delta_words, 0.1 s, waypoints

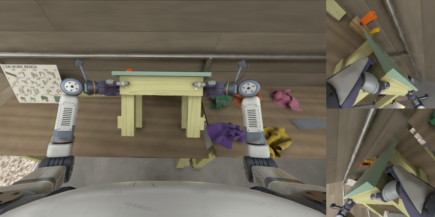R 155 362 426, -100 0 2, 2 68 73, 50, tips 20 15 127, 28 82 126, 3 80 126, -13 95 122, -28 96 106. L -174 359 428, 100 1 0, 1 -67 -74, 50, tips 22 -23 125, 21 -88 126, 2 -86 126, -13 -95 121, -28 -96 106. Base. Head 0 52. Camera 701, 0 79 61, 100 0 0

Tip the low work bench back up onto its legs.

R left 6 up 5 near 28 ccw 1 close 16t500531495i496474495m501482495r500500500l500500500 L right 5 up 2 near 28 tipnear 1 cw 1 close 14t500460484i500522499m501523495r500500500l500501501 B500500500 E499500
